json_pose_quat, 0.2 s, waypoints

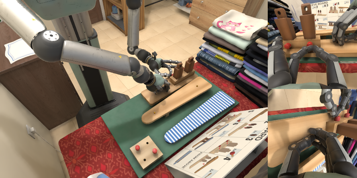R 393 317 45, -9 58 -81, -13 80 59, 0, tips 0 -1 141, 23 -1 142, 0 11 148, -23 3 145. L 319 402 49, 97 24 0, 24 -95 -19, 0, tips 0 8 144, 23 -86 142, 0 -3 146, -23 -89 140. Camera 868 -22 730, -61 22 -76, 41 91 -6
{"right": {"position": [0.393, 0.317, 0.045], "rotation": [0.025, 0.074, -0.948, -0.307], "gripper": 0.000, "thumb": [0.000, -0.001, 0.141], "index": [0.023, -0.001, 0.142], "middle": [0.000, 0.011, 0.148], "ring": [-0.023, 0.003, 0.145]}, "left": {"position": [0.319, 0.402, 0.049], "rotation": [0.152, -0.708, -0.021, -0.689], "gripper": 0.000, "thumb": [0.000, 0.008, 0.144], "index": [0.023, -0.086, 0.142], "middle": [0.000, -0.003, 0.146], "ring": [-0.023, -0.089, 0.140]}}

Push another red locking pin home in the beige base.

{"right": {"position": [0.391, 0.317, 0.035], "rotation": [0.024, 0.074, -0.950, -0.302], "thumb": [0.000, -0.002, 0.142], "index": [0.023, 0.003, 0.145], "middle": [0.000, 0.002, 0.145]}, "left": {"position": [0.327, 0.404, 0.049], "rotation": [0.152, -0.707, -0.021, -0.690], "thumb": [0.000, -0.012, 0.133], "index": [0.023, -0.084, 0.143], "middle": [0.000, 0.027, 0.126], "ring": [-0.023, -0.086, 0.141]}}
